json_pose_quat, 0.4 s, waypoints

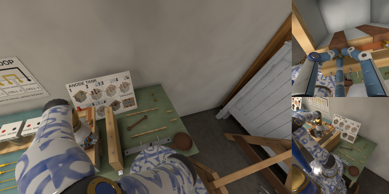R 296 324 225, 0 0 -100, 71 -71 0, 12, tips 0 -14 146, 14 3 145, -13 5 145. Base. Camera 14 129 773, 64 -19 -74, -29 -96 0
{"arm": {"position": [0.296, 0.324, 0.225], "rotation": [0.000, -0.923, -0.384, -0.002], "gripper": 0.012, "thumb": [0.000, -0.014, 0.146], "index": [0.014, 0.003, 0.145], "middle": [-0.013, 0.005, 0.145]}, "base": [0.000, 0.000, 0.000]}

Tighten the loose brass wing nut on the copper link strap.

{"arm": {"position": [0.297, 0.323, 0.225], "rotation": [0.001, -0.958, -0.288, -0.002], "gripper": 0.000, "thumb": [0.000, -0.007, 0.142], "index": [0.003, 0.004, 0.141], "middle": [-0.004, 0.002, 0.140]}}
